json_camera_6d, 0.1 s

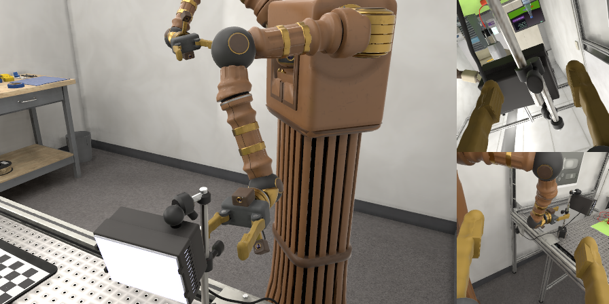R -89 -295 1072, 42 41 -81, -90 32 -30, 100. L -13 151 611, -44 35 -83, 89 5 -45, 72. Camera 543, 0 -93 -36
{"right": {"position": [-0.089, -0.295, 1.072], "rotation": [-0.137, -0.853, -0.504, -0.896, 0.323, -0.303], "gripper": 0.100}, "left": {"position": [-0.013, 0.151, 0.611], "rotation": [0.114, 0.934, 0.338, 0.891, 0.054, -0.450], "gripper": 0.072}}

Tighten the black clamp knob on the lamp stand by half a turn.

{"right": {"position": [-0.089, -0.295, 1.072], "rotation": [-0.136, -0.853, -0.504, -0.897, 0.321, -0.302], "gripper": 0.100}, "left": {"position": [0.002, 0.130, 0.639], "rotation": [0.184, 0.864, 0.469, 0.883, 0.064, -0.464], "gripper": 0.100}}
